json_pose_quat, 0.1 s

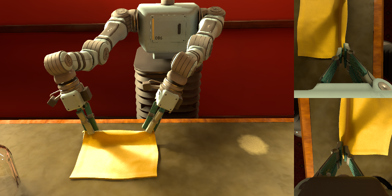R 551 -274 831, 1 28 -96, 100 4 2, 4. L 546 -79 831, 5 -44 -90, -100 -4 -4, 3. Camera 1215 -63 1271, -89 -3 -45, -2 100 -2
{"right": {"position": [0.551, -0.274, 0.831], "rotation": [0.094, -0.686, -0.714, -0.105], "gripper": 0.004}, "left": {"position": [0.546, -0.079, 0.831], "rotation": [0.143, 0.699, -0.678, 0.178], "gripper": 0.003}}

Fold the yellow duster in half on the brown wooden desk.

{"right": {"gripper": 0.006}, "left": {"position": [0.547, -0.079, 0.831], "gripper": 0.004}}
